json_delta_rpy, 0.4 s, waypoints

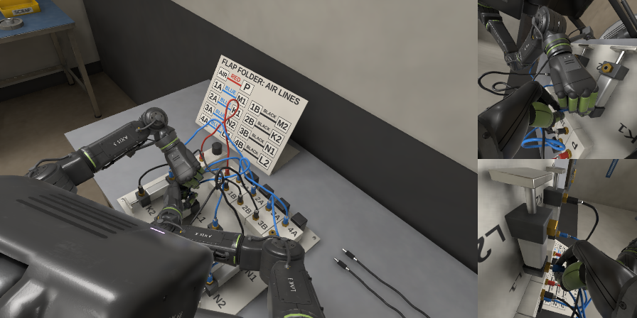R 541 67 67, 72 -53 -46, 63 77 10, 0, tips 9 43 121, 17 54 124, 7 45 63, -10 43 56, -22 42 51. L 542 56 123, 26 -39 -88, 84 54 0, 0, tips 15 -40 125, 17 -52 126, 6 -45 63, -10 -43 55, -22 -42 51. Base. Camera -16 -129 826, 70 8 -71, 17 -98 6

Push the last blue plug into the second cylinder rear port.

{"right": {"position": {"x": -1.7, "y": 0.3, "z": 1.2}, "rotation": {"roll": -0.1, "pitch": 0.8, "yaw": 0.4}, "thumb": {"thumb_x": 2.5, "thumb_y": 5.4, "thumb_z": -2.0}, "index": {"index_x": 1.1, "index_y": -6.9, "index_z": -3.0}, "middle": {"middle_x": -0.1, "middle_y": -0.5, "middle_z": 0.6}, "ring": {"ring_x": -0.2, "ring_y": -0.6, "ring_z": -0.1}, "little": {"little_x": 0.5, "little_y": -0.4, "little_z": 0.2}}, "left": {"position": {"x": -0.3, "y": 0.8, "z": -2.5}, "rotation": {"roll": 0.0, "pitch": 0.1, "yaw": 0.0}, "thumb": {"thumb_x": 4.1, "thumb_y": -34.7, "thumb_z": -17.9}, "index": {"index_x": 6.5, "index_y": 32.6, "index_z": -17.8}, "middle": {"middle_x": 0.0, "middle_y": 0.2, "middle_z": 0.1}, "ring": {"ring_x": -0.1, "ring_y": -0.3, "ring_z": -0.1}, "little": {"little_x": 0.4, "little_y": 0.2, "little_z": 0.5}}, "base": {"forward": -0.2, "left": 0.0, "turn_left": 0.0}}
